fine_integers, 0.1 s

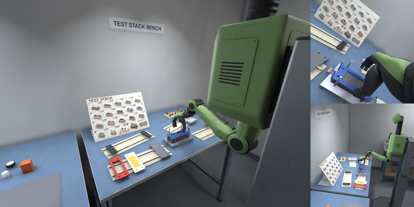R 472 -146 100, 2 1 -100, 100 2 2, 69, tips 15 5 124, 24 88 126, 6 89 126, -10 41 65. Base. Camera -157 430 559, 81 -50 -32, -52 -85 1
47214,-14590,9961,21951,22342,318,6859,1486,495,12434,2368,8819,12568,605,8889,12554,-990,4072,6537,0,0,0

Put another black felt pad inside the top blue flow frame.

47280,-14529,12253,21966,22364,286,6897,1496,414,12433,2364,8837,12567,601,8906,12556,-988,4055,6481,-1,0,-1
